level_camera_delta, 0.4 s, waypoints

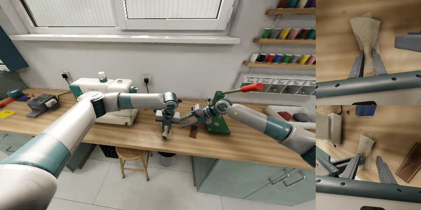R 143 510 480, -68 70 22, 70 71 -8, 48. L 50 555 458, -2 99 14, 99 4 -11, 22. Base. Camera 588, 0 61 80, 100 0 0

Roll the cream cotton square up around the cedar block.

R482501503 L465503504499500496497 B500500500
